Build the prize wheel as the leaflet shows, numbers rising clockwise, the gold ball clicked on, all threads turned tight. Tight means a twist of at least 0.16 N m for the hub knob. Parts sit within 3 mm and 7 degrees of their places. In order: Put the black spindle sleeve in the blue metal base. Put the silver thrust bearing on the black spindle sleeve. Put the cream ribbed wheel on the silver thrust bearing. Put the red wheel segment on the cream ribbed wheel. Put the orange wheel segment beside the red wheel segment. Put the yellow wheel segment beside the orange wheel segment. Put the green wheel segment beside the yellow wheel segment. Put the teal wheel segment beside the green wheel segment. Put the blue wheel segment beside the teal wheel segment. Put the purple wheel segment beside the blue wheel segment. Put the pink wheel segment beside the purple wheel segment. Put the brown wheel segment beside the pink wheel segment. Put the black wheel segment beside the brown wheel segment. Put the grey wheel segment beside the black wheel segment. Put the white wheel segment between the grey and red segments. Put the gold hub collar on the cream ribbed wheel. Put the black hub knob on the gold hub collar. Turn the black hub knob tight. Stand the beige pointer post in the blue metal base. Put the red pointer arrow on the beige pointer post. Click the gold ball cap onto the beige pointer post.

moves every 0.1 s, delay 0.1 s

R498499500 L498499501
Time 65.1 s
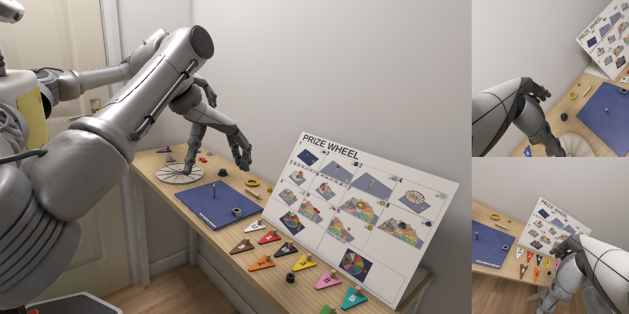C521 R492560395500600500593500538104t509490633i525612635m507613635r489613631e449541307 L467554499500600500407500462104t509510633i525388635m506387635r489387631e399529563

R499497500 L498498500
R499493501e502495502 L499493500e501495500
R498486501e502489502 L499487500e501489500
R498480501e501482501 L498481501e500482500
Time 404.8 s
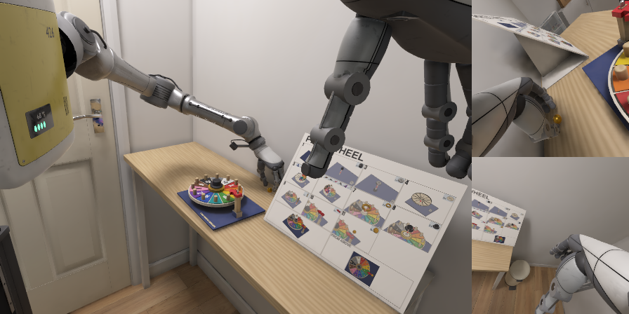C521 R533517308500600500598500517104t509490633i525612635m507613635r489613631e472498231 L537620491514599507425506566030t515472634i525426635m507426635r489457571e430543512

L499505500t501496500i500504500m500505500
Lt501496500i500504500m500505500
Li500504500m500505500
Lt501496500i500504500m500505500
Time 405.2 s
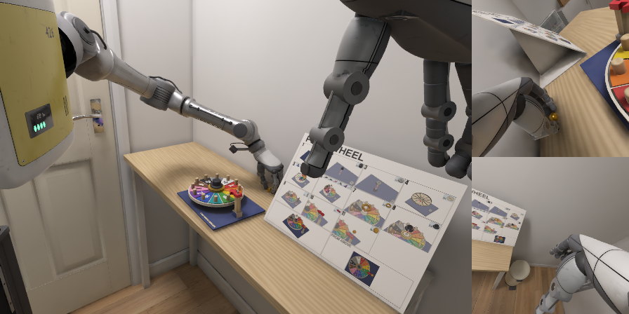C521 R532517308500600500598500517104t509490633i525612635m507613635r489613631e472498231 L537622491514599507425506566017t516467634i525432635m506434635r489457571e430544511

Lt501496500i500504500m500505500
Lt501496500i500505500m500505500
Lt500499500i500501500m500501500
Lt501494498i500502499m500502498r500500499
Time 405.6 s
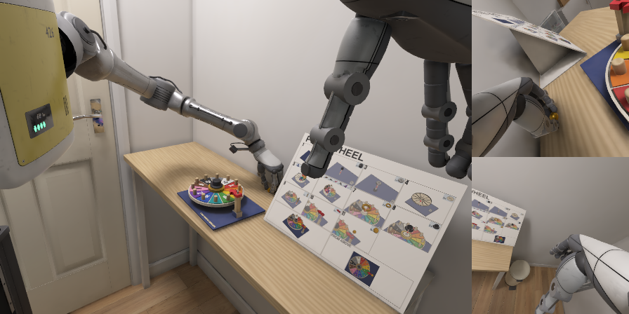C521 R532517308500600500598500517104t509490633i525612635m507613635r489613631e472498231 L537622491514599507425506566013t516466635i526435636m506438636r489457571e430544511

L499499500t501488496i499504498m500504497r500500497
L499496500t501485495i499506498m500507497r500500497
L499490500t501486496r500500497
L499481499t501487496i499507497r500500497
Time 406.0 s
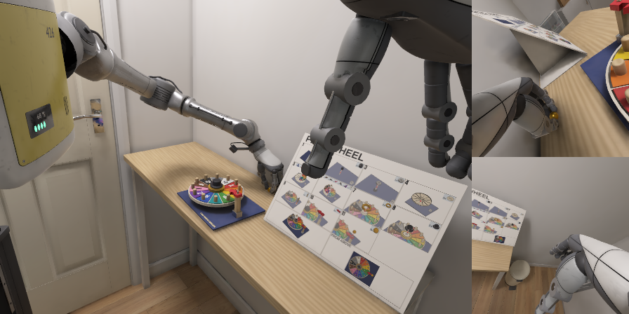C521 R533517308500600500598500517104t509490633i525612635m507613635r489613631e472498231 L537621491514599507425506566011t516463634i526435635m507438635r489456569e430544512

L498472498t501487496r500500497
L496458496t501488496r500500497
L494447492t501487496i498507498r500499497
L490443484t501487496r500499497
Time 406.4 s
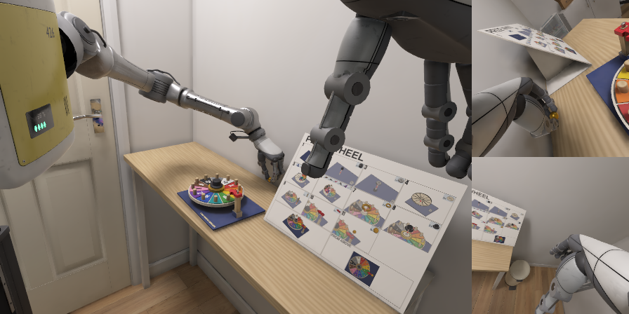C521 R533517308500600500598500517104t509490633i525612635m507613635r489613631e472498231 L536605490514599507425506566011t516463634i526435635m507438635r489456564e427536516

L484448474t501487496r500499497e487472512
L476463462t501487496e485483508
L471479453t501487496r500499498e484496504
L468492448t501487496
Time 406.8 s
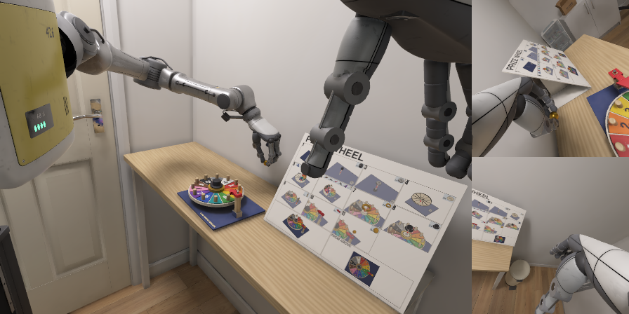C521 R532517308500600500598500517104t509490633i525612635m507613635r489613631e472498231 L528590478514599507425506566011t516463634i525435635m507438635r489455561e422528520

L467498446t501487496r500498499
L467502445t501488496
L468503448t501488496
L473506456t501487496
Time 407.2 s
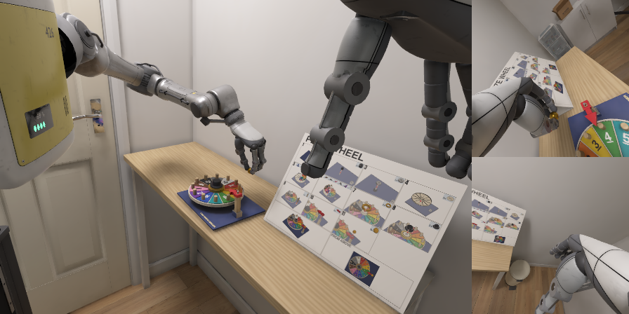C521 R532517308500600500598500517104t509490633i525612635m507613635r489613631e472499231 L514589457514599507425506566011t516463634i525435635m507438635r489453560e416534520

L479510467t501487496
L488512481t501487496
L495511493t501487496
L498508499t501488496
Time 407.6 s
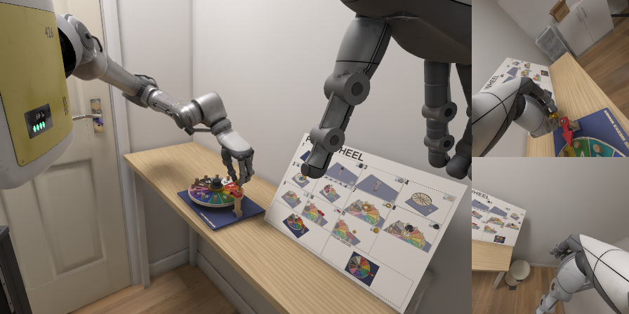C521 R532517308500600500598500517104t509490633i525612635m507613635r489613631e472499231 L506593446514599507425506566011t516463634i525435635m507438635r489453560e414543516

L499504501t500488496
L499501501t500488496
L499500500t500487496
Lt500487496
Lt500487496
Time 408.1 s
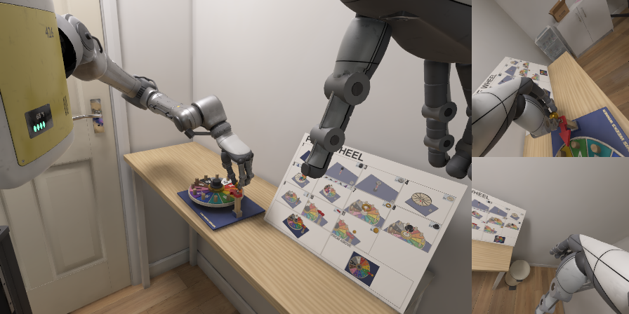C521 R533517308500600500598500517104t509490633i525612635m507613635r489613631e472499231 L506595446514599507425506566011t516463634i525435635m507438635r489453560e413545515

Lt500487496
Lt500487496
Lt500487496
Lt500488496
L499500500t500485495i499508497m499507496
L500504502t501483494i499510497m499509496
L500509503t501482494
L500508502t501482494
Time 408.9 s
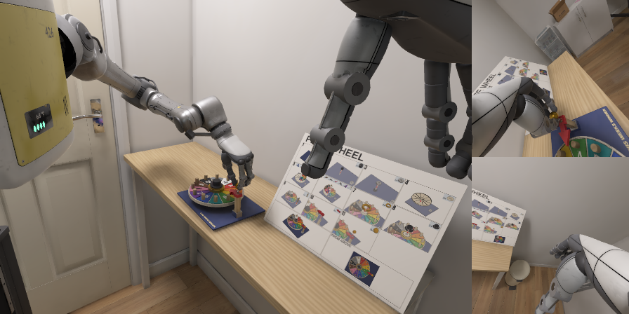C521 R533517308500600500598500517104t509490633i525612635m507613635r489613631e472499231 L506596446514599507425506566009t516463634i526435635m506440634r489453560e413545515

L499505500t501482494i497511496m500506497
L499503500t500483494i497512496
L499503500t500483494
Lt500483494
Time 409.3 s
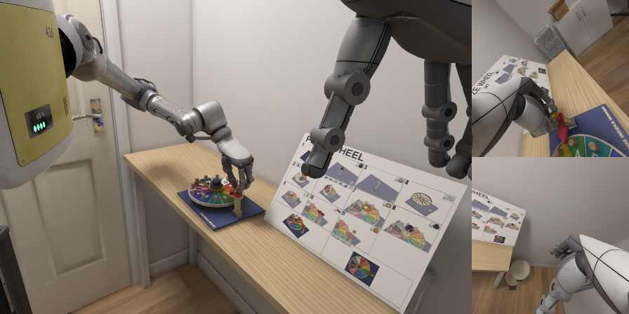C521 R533517308500600500598500517104t509490633i525612635m507613635r489613631e472499231 L507599446514599507425506566008t517462634i526435635m506441634r489453560e413547515

Lt500483494
Lt500483494
Lt500483494m500505498
Lt500483494
Lt500483494
Lt500483494
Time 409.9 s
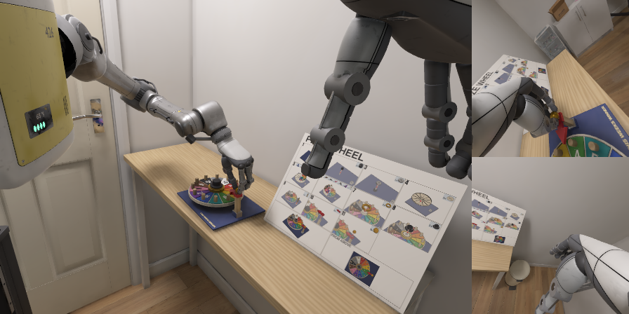C521 R533517308500600500598500517104t509490633i525612635m507613635r489613631e472499231 L507599446514599507425506566008t517462634i526435635m506441634r489453560e412547515

Lt500483494
Lt500484495
L499501499t500485495m500504498
L499502497t500489497i498508498m500503499
Lt500496499i499503499m500501500
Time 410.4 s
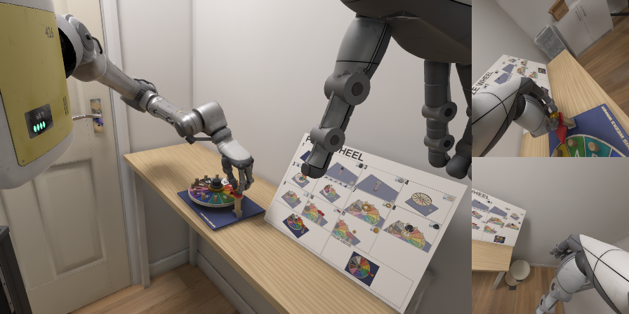C521 R533517308500600500598500517104t509490633i525612635m507613635r489613631e472499231 L507599446514599507425506566008t516462634i526435635m506440634r489453560e413547514

Lt500500499i500499500m500499500
Lt500500499
L499500501500500501500t500500499i500499500m500499500
L501495500496500507500t500501500m500499500
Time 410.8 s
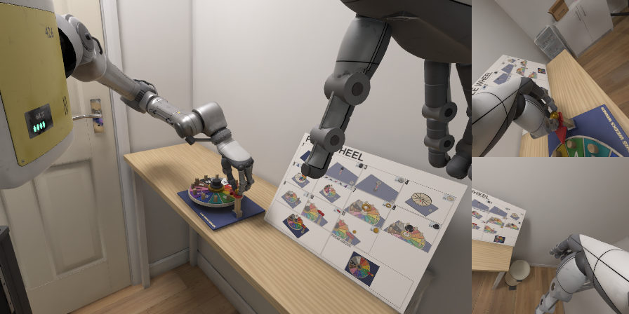C521 R533517308500600500598500517104t509490633i525612635m507613635r489613631e472499231 L507600446514599507425506566012t516464633i526433636m506439635r489453560e413548514

L502490499493500513500t500503500i500497499m500496500
L505487497494500511500t499506500i500494499m500490500r500501503
L507487495t499505501i500495500r500503506
L507491492i499498501m501494501r500503507
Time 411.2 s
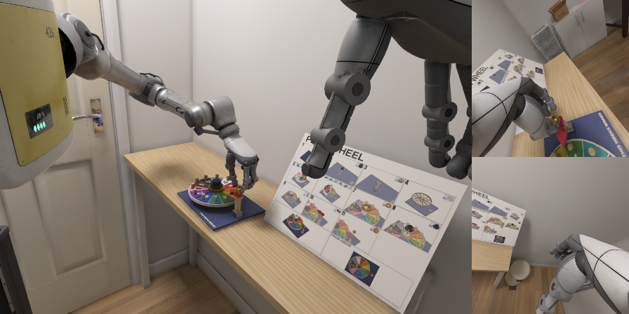C521 R533517308500600500598500517104t509490633i525612635m507613635r489613631e472499231 L508596445500600500425500566021t516468633i526429635m506433634r489454562e419542516

L507496492r500502507
L504505495
L501511499r500500503
L498513501
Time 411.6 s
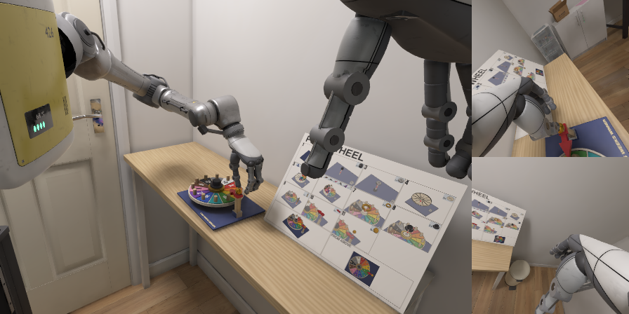C521 R532517308500600500598500517104t509490633i525612635m507613635r489613631e472498231 L510596442500600500425500566025t515470634i525428636m507429635r489457570e424543514

L498512501r500500501
L498512501
L499511501
hold
